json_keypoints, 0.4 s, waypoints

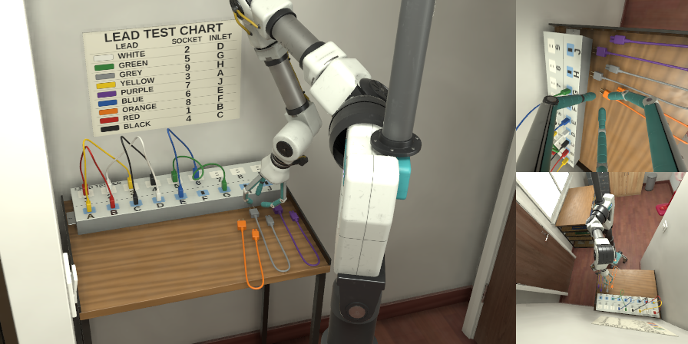R 265 -517 934, 31 -34 -89, -5 93 -37, 29, tips 0 -21 200, 18 10 199, -18 11 199. Base. Camera 100 1110 2116, 8 -83 -56, -99 -12 3
{"arm": {"points": [228.1, -475.8, 1040.7, 266.2, -539.3, 943.2, 263.9, -494.3, 925.1], "thumb": [0.0, -20.9, 199.6], "index": [17.7, 9.9, 198.9], "middle": [-18.0, 10.6, 199.2]}, "base": [0.0, 0.0, 0.000]}

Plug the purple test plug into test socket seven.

{"arm": {"points": [167.7, -540.2, 955.7, 222.8, -621.1, 882.1, 203.2, -590.0, 849.6], "thumb": [0.0, -21.1, 199.7], "index": [17.9, 10.1, 199.0], "middle": [-18.3, 10.8, 199.3]}, "base": [0.0, -0.1, 0.000]}
